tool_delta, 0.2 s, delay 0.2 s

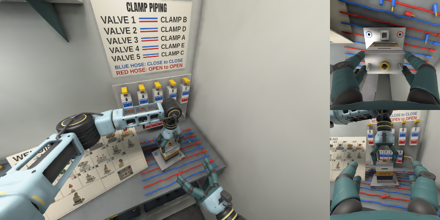R 112 466 204, -51 -7 86, 86 0 51, 112, tips 19 -66 131, 19 66 131, -19 66 131, -19 -66 131. L 24 493 348, 0 100 0, 86 0 52, 77, tips 19 45 131, 19 -48 131, -19 -47 131, -19 46 132. Base. Camera 1477, 0 62 78, 100 0 0

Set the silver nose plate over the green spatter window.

R500500500500500500500t500500500i500500500m500500500r500500500 L500500500500500500515t500510500i500491500m500491500r500509500 B500500500
